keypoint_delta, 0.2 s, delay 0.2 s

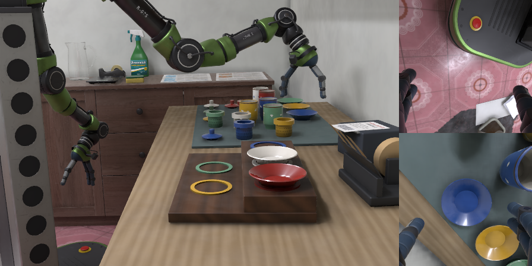R 327 240 1518, 0 100 0, -85 0 53, 114, tips 0 -66 145, 12 65 147, -12 65 147. L -518 630 1836, -14 95 -27, -54 -30 -79, 126, tips 0 75 145, 12 -74 147, -12 -74 147. Base. Camera 1114, -1 23 97, 100 3 0

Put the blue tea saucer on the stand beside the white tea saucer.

R499553500496500501504500497t500500500i500500500m500500500 L500500500 B500500500
